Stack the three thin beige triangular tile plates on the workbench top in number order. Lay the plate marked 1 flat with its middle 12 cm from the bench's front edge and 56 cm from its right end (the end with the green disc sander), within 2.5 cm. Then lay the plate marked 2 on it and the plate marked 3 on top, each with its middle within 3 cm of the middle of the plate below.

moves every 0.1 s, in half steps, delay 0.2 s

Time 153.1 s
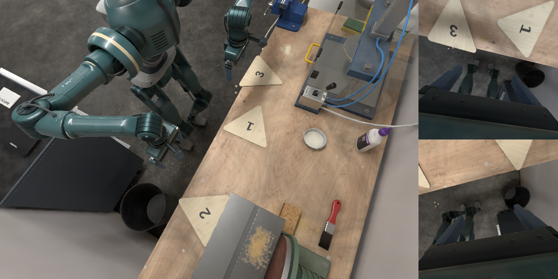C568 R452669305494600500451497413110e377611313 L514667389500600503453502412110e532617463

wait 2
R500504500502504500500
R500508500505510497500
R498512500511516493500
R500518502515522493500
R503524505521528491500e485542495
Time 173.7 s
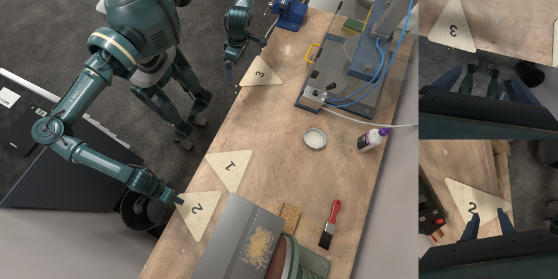C568 R450702268537592486420539545040e368632313 L514667389500600503453502412110e532617463

R480502511486500473500
R480502511486500473500
R479500509486500473500
R479500509486500474500
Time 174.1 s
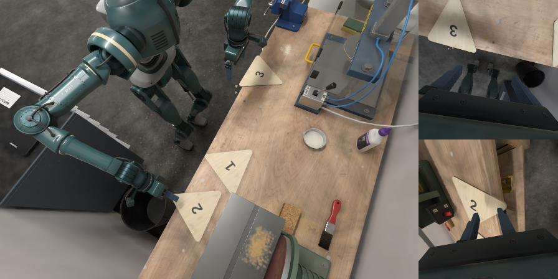C568 R445702270554581477430558540040e360625319 L514667389500600503453502412110e532617463

R480502511486500476500
R484500510488500476500
R488504509489500478500
R487512507489500478500
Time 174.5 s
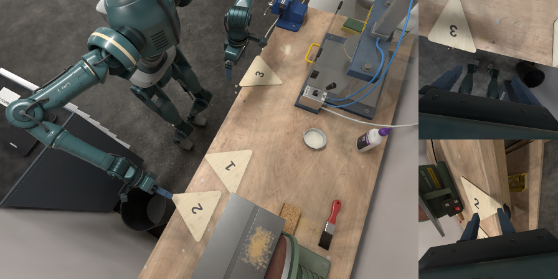C568 R440703272567567469442574533040e353625324 L514667389500600503453502412110e532617463

R493516506489500478500
R493518506486498476500
R493518506486498474500
R491518506488500474500
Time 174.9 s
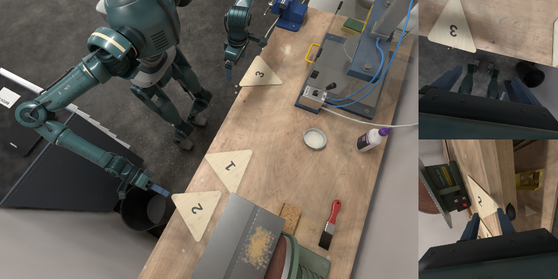C568 R438705274577552464455585527040e345639332 L514667389500600503453502412110e532617463

R494516508488498474500e505518497
R493508506489498478500e534456449
R494510499490500484500e565422415
R496514499493504487500
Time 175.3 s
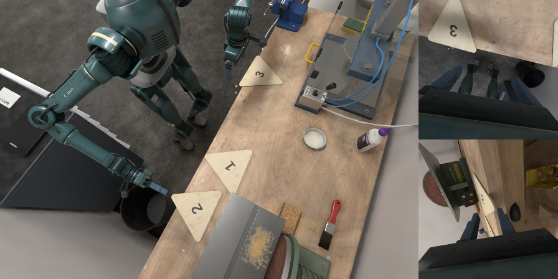C568 R437709276586533461472594517040e344648335 L514667389500600503453502412110e532617463

R496514499493504487500e563478443
R498514498490502482500
R500518498486500476500
R502518500489500480500
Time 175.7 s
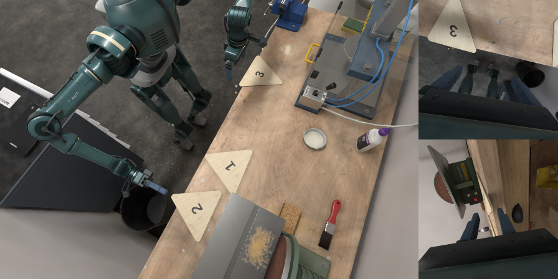C568 R435712276588521458482598512040e357637320 L514667389500600503452502412110e532616463

R502510502493500485500
R500502502496500491500
hold
hold
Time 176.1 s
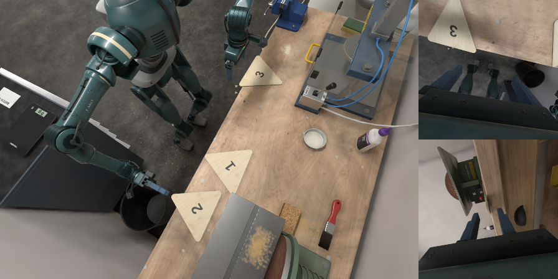C568 R435715275590506457496600504040e374640310 L514667389500600503453502412110e532616463

hold
R508500498500500500482e494502501
R515500494
R522500489
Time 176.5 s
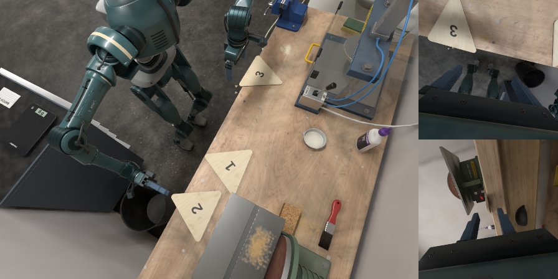C568 R435715276590504457497600503040e375641310 L514667389500600503453502412110e532616463

R527498484
R531500485e508508498
R533500484
R529502485e506510499
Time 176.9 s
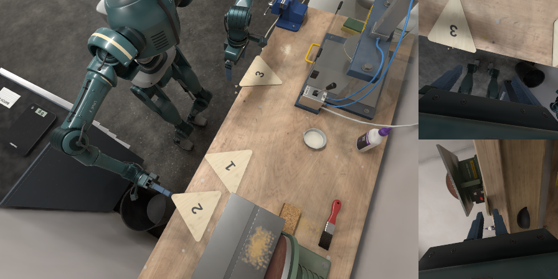C568 R441715273590504458498600503022e376642309 L514667389500600503453502412110e532617463

R529500485
R522500489
R515498493e502506502
hold
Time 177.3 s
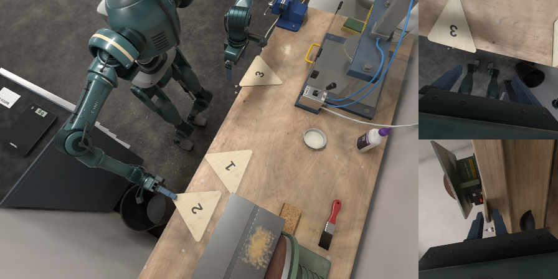C568 R447716270590504458497600503022e378644309 L514667389500600503453502412110e532617463

hold
hold
hold
R500500500500500500478
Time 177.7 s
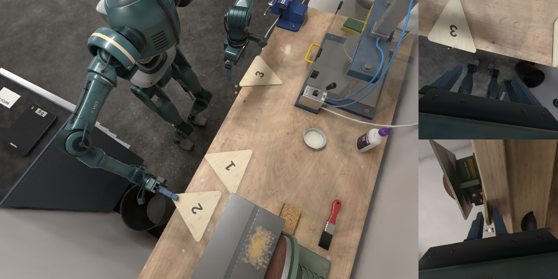C568 R448716269590504458498600503022e378645309 L514667389500600503453502412110e532617463

hold
hold
hold
hold
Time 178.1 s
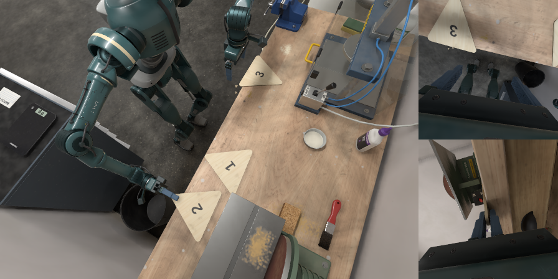C568 R448715269590504458498600503006e378645309 L514667389500600503453502412110e532617463

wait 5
R500496500
R500490500
R500482500
R500476502
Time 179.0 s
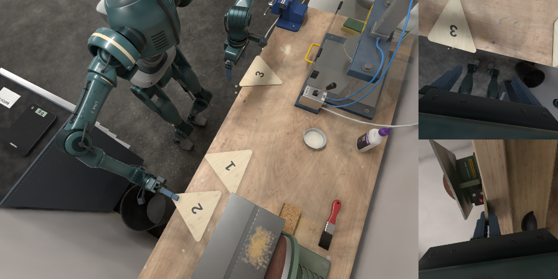C568 R448715269590504458497600504005e378644309 L514667389500600503453502412110e532617463

R501476504
R504478507500500498500
R503482505
R502488502
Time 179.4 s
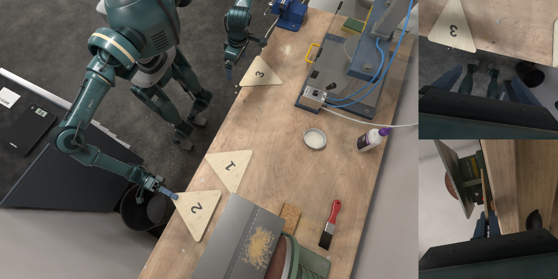C568 R448711270590504457497600504005e374642310 L514667389500600503453502412110e532617463

R502492500
hold
R500500500
hold
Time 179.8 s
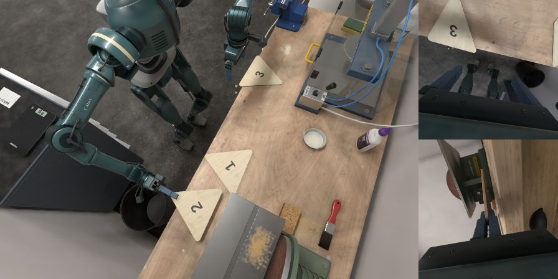C568 R449708270590504457498600504005e372640311 L514667389500600503453502412110e532617463

R500500502
R505498511
R509496521
R516498533
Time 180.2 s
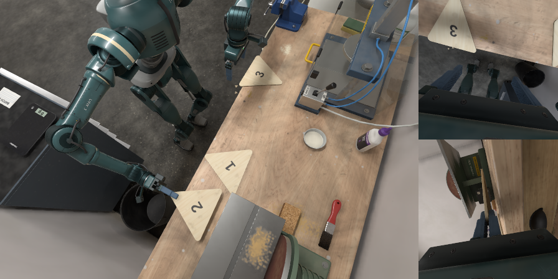C568 R449709271590504457498600504005e372640311 L514667389500600503453502412110e532617463

R522498542
R523496548
R523494546
R523496546
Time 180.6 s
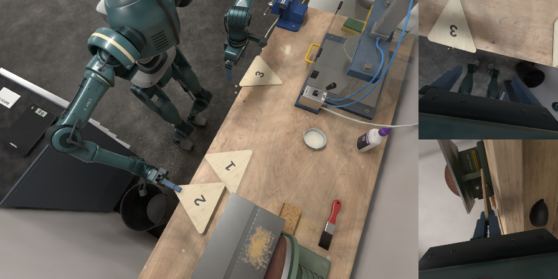C568 R452708278590504457498600504005e372640311 L514667389500600503453502412110e532617463

R525500548
R525504548
R527504545500498498500
R527502545
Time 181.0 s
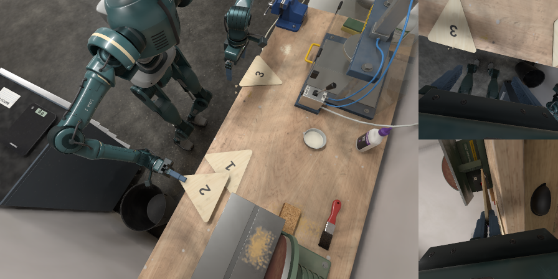C568 R457708288590504457498600504005e374641310 L514667389500600503453502412110e532617463

R527500545
R525500548
R525500548500498500500
R525500546
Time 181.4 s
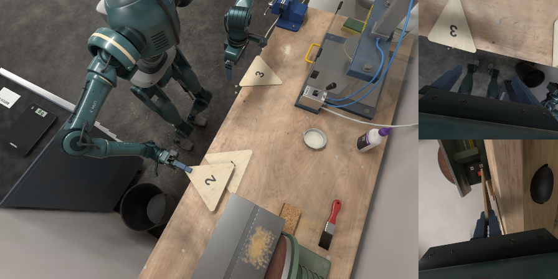C568 R463708297591503458498600504005e378644309 L514667389500600503453502412110e532617463

R525500546
R523500546
R525502548
R525508546
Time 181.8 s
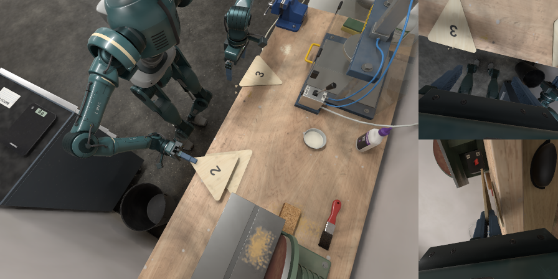C568 R468709307591504458498600504005e382647308 L514667389500600503453502412110e532617463

R521516538
R514520524
R506518507
R500512500
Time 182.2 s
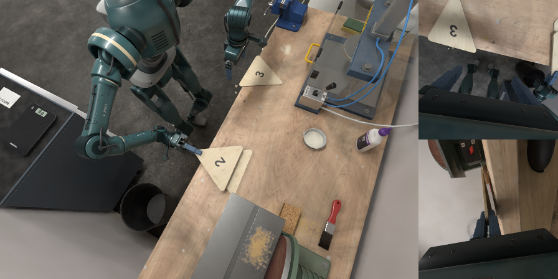C568 R473711316591503458498600504005e389653308 L514667389500600503453502412110e532617463

R500504500
hold
hold
R500500500
R500502502
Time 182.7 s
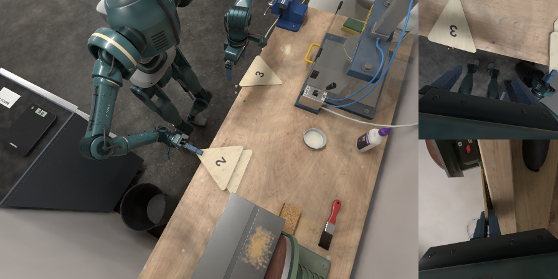C568 R473713316591503459498600504005e391655308 L514667389500600503453502412110e532617463

R500504502
hold
hold
R500500500
hold
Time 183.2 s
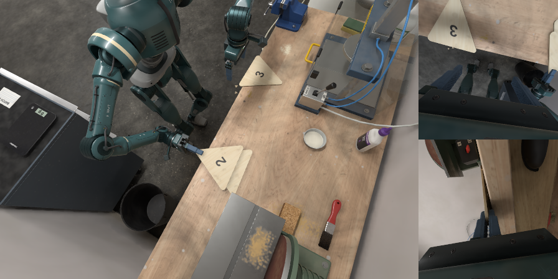C568 R473714316591503459498600504005e392655308 L514667389500600503453502412110e532617463

hold
R500500500500500500515
hold
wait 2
R497500503
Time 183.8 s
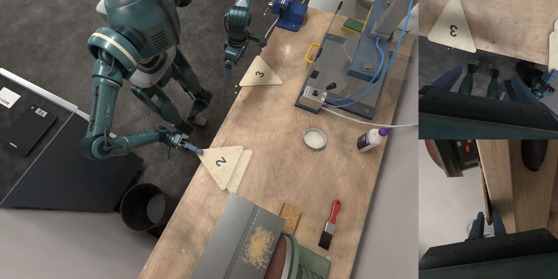C568 R473714316591504459498600504020e392655308 L514667389500600503453502412110e532617463

R491498506
R485498507
R478498511
R474500514
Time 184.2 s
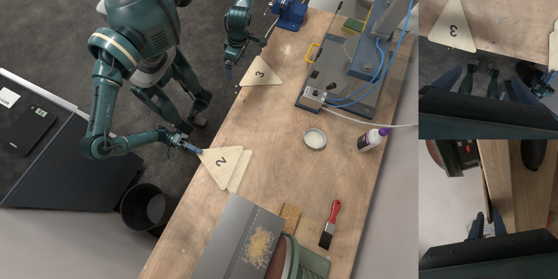C568 R472713317591503459498600504020e391655308 L514667389500600503453502412110e532617463

R473502514
R474506514
R480514511
R489516507
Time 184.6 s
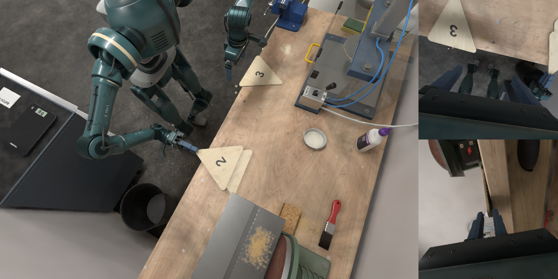C568 R467713320591503459498600504020e389655308 L514667389500600503453502412110e532617463

R497516503
R500510500
hold
hold
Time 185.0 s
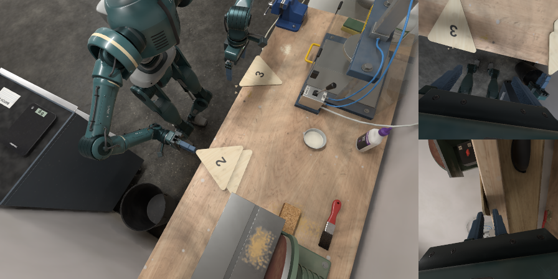C568 R465717321591503459498600504020e389657309 L514667389500600503453502412110e532617463

hold
R502502498
R503506495
R505506497
R503504497
R505502497
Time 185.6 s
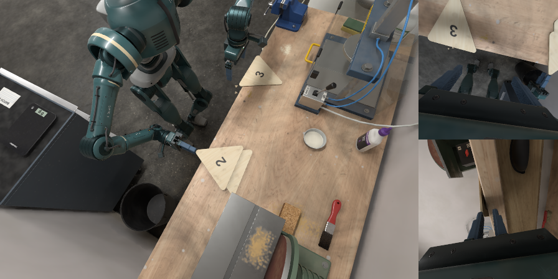C568 R465717321591503459498600504020e390658309 L514667389500600503453502412110e532617463

R507500496
R512500497
R512500497
R513500495
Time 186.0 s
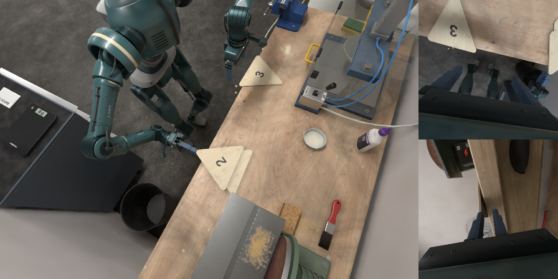C568 R466718320591503459498600504020e390658309 L514667389500600503453502412110e532617463

R511500493
R511500493
R511500495
R511500495
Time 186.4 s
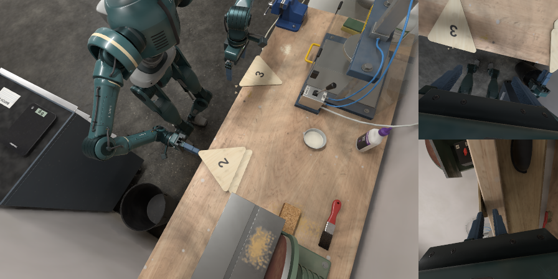C568 R469718319591503459498600504020e391658309 L514667389500600503453502412110e532617463

R511500495
R509500494
R509500494
R509500494
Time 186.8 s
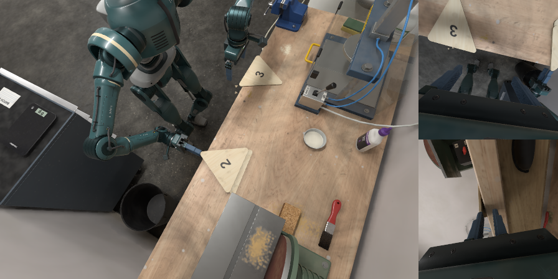C568 R471718318591503459498600504020e392658308 L514667389500600503453502412110e532617463

R509500496
R511500495
R511500493
R509500494
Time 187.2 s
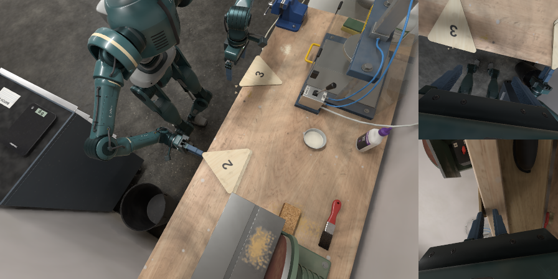C568 R473718317591503459498600504020e393658308 L514667389500600503453502412110e532617463

R507498496
hold
hold
hold
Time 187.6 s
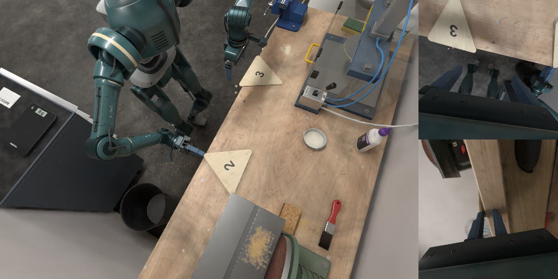C568 R475718316591503459498600504020e394659308 L514667389500600503453502412110e532617463

R495500503500500500509
R487500507
R478500513
R473498516
R471498517
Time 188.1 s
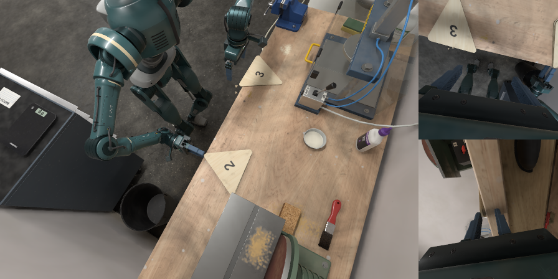C568 R474718316591503459498600504029e393658308 L514667389500600503453502412110e532617463

R473500514
R480498513
R488500509
hold
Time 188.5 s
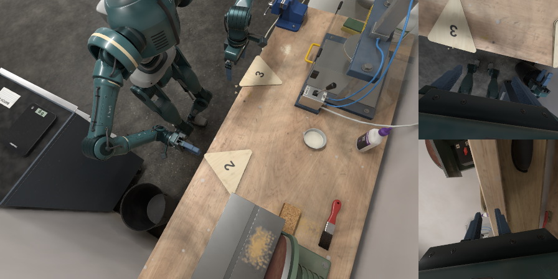C568 R468717320591503459498600504029e391658309 L514667389500600503453502412110e532617463

R498500500
hold
hold
L510508506500498500460
R500500500 L520518516500494500500
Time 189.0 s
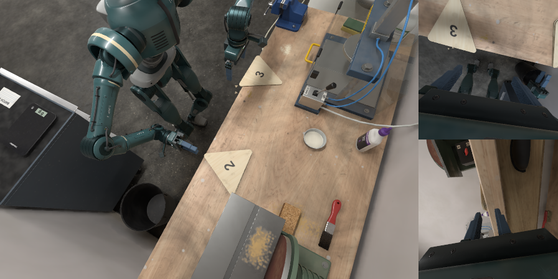C568 R466717321591503459498600504029e390658309 L514667389500600503453502412110e532617463

L531530528500490500500
L539536534500488500500
L543540537500486500500
L544542539500486500500
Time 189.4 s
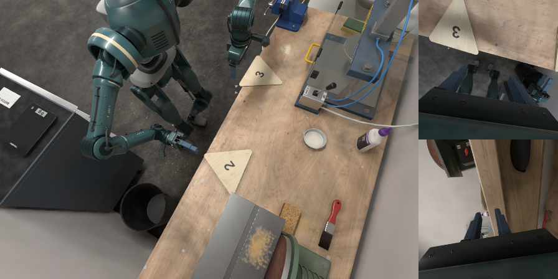C568 R466717321591503459498600504029e390658309 L518671392500600503456502410088e533619466

L546542539500486500500
L545540537500486500500
L547540536500486500500
L545538535500488500500
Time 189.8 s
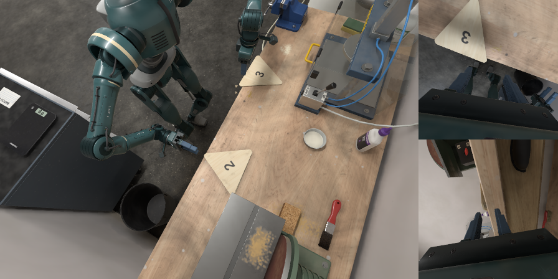C568 R466717321591503459498600504029e390658309 L527679400499600503465502406070e536624476

L545540537500488500500
L545540535500488500500
L542548529500488500500e499516525
Re504498499 L536558525502490500500
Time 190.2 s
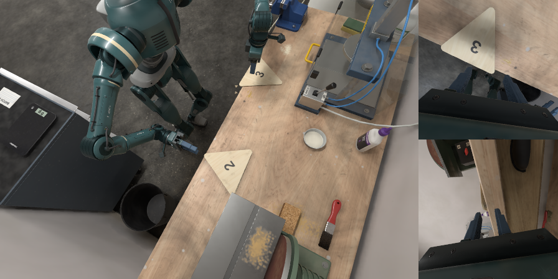C568 R466717321591503459498600504029e390658309 L537687408499600502474502403070e536628484

L531558520500492498500
L529560518500492498500
L524562515500492500500
L517560512
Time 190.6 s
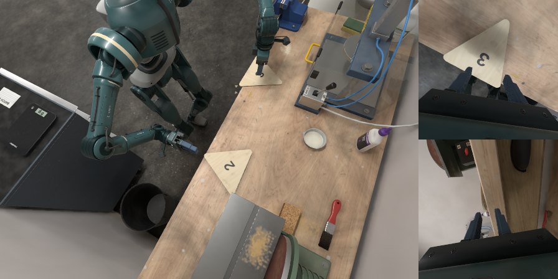C568 R466717321591503459498600504029e390658309 L545699413499600503481502402070e536632488

L510548508
L502532502
L500516498
hold
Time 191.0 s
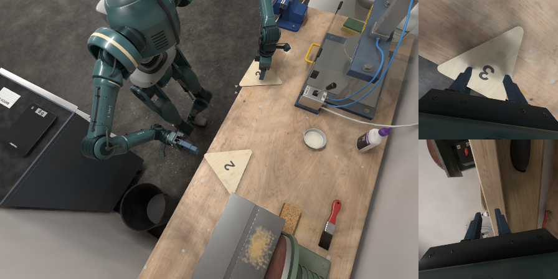C568 R466717321591503459498600504029e390658309 L549711416498600503485502401070e536638489

L498500500
hold
L500500500
L500504500
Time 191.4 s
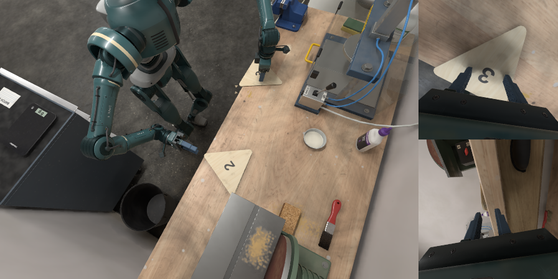C568 R466717321591503459498600504029e390658309 L549713416499600503485502401070e536639489

L500506500
L500506500
L500506500
hold
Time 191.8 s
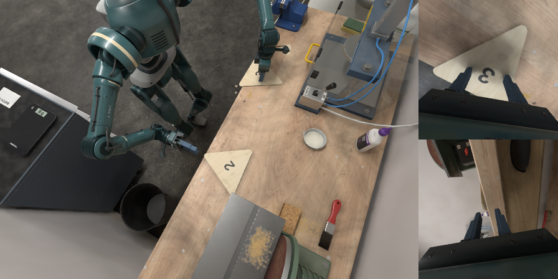C568 R466717321591503459498600504029e390658309 L549714416499600503485502401070e536639489

hold
hold
L500500500
L500504500
L500508500
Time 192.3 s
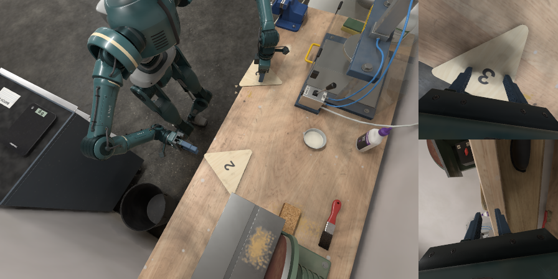C568 R466717321591503459498600504029e390658309 L549714416499600503485502401070e536640489

L500510500
L500512500
hold
L500510500
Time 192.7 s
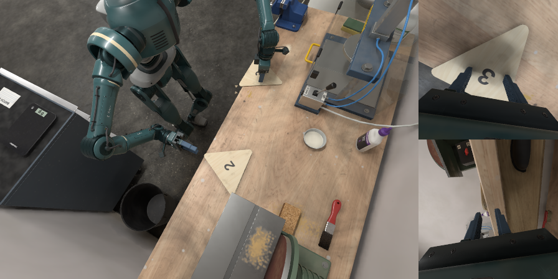C568 R466717321591503459498600504029e390658309 L549715416499600503485502401070e536640488

hold
L500508498
L499508494500502500500
L495508487500506500500
L492508481500508500500
L492508483500508500500
L492508481500510500500
